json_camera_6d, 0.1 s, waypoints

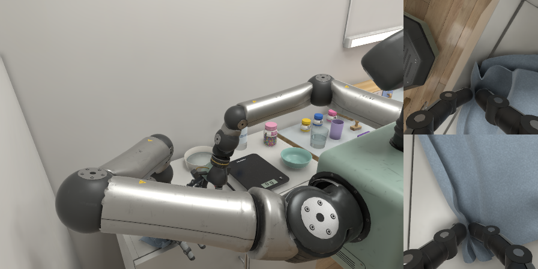R 16 226 995, -27 90 35, -58 -44 69, 0, tips 0 -13 145, 23 87 141, 0 4 148, -23 87 141. L -91 307 878, 9 88 47, -77 -23 59, 2, tips 0 14 145, 23 -102 129, 0 -5 148, -23 -103 129. Camera 1510, -5 -87 -49
{"right": {"position": [0.016, 0.226, 0.995], "rotation": [-0.768, 0.019, -0.640, -0.583, -0.435, 0.686], "gripper": 0.000, "thumb": [0.000, -0.013, 0.145], "index": [0.023, 0.087, 0.141], "middle": [0.000, 0.004, 0.148], "ring": [-0.023, 0.087, 0.141]}, "left": {"position": [-0.091, 0.307, 0.878], "rotation": [-0.625, 0.418, -0.659, -0.775, -0.234, 0.587], "gripper": 0.002, "thumb": [0.000, 0.014, 0.145], "index": [0.023, -0.102, 0.129], "middle": [0.000, -0.005, 0.148], "ring": [-0.023, -0.103, 0.129]}}

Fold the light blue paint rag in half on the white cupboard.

{"right": {"position": [0.015, 0.225, 0.995], "rotation": [-0.768, 0.019, -0.640, -0.583, -0.435, 0.686], "gripper": 0.000, "thumb": [0.000, 0.006, 0.136], "index": [0.023, 0.087, 0.141], "middle": [0.000, -0.025, 0.130], "ring": [-0.023, 0.087, 0.141]}, "left": {"position": [-0.096, 0.289, 0.872], "rotation": [-0.625, 0.418, -0.659, -0.775, -0.232, 0.588], "gripper": 0.000, "thumb": [0.000, -0.005, 0.137], "index": [0.023, -0.095, 0.135], "middle": [0.000, 0.020, 0.132], "ring": [-0.023, -0.094, 0.136]}}
